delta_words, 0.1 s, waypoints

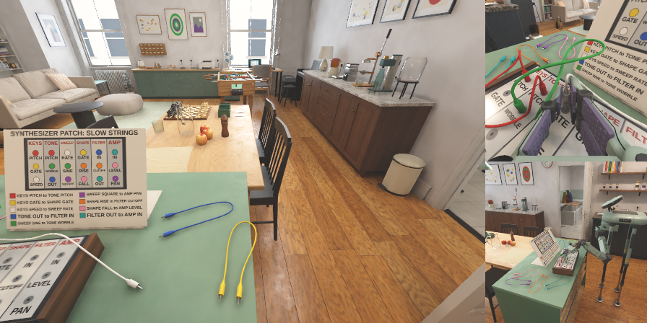R -595 390 267, -66 43 61, 68 0 73, 11. Base. Head -1 31. Camera 490, 0 51 86, 100 0 0

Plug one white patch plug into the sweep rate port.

R right 5 down 7 near 5 tipnear 1 tipright 1 close 11 B499500500
